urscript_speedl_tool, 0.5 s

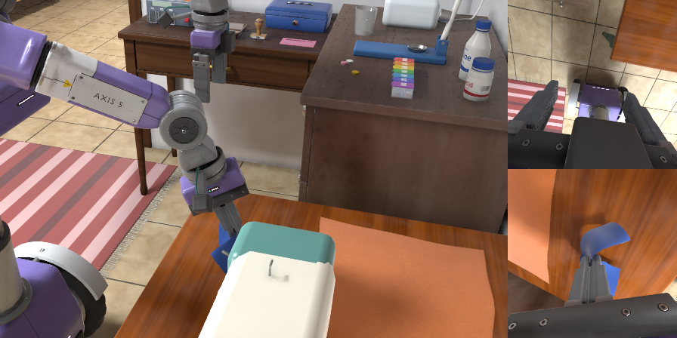R -14 555 733, 35 93 7, -92 36 -17, 3. L -74 425 1038, 0 100 0, -25 0 -97, 94. Camera 1390, 2 51 86, 100 -3 0

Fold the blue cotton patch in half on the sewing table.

speedl(in_tool([0.001, -0.041, 0.003, 0.62, 0.01, 0.00]), a=5) # right
rq_move(254) # right
speedl(in_tool([0.000, 0.000, 0.000, 0.00, 0.00, 0.00]), a=5) # left
rq_move(0) # left
